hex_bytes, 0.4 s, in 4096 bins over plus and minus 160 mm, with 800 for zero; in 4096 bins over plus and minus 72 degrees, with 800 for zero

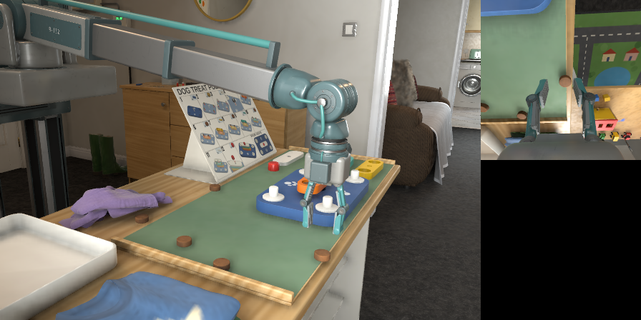R 159 319 720, 0 100 0, 87 0 -49, 46. Camera 389, 0 27 96, 100 -1 0

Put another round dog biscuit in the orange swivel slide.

78B83484F80080080085C
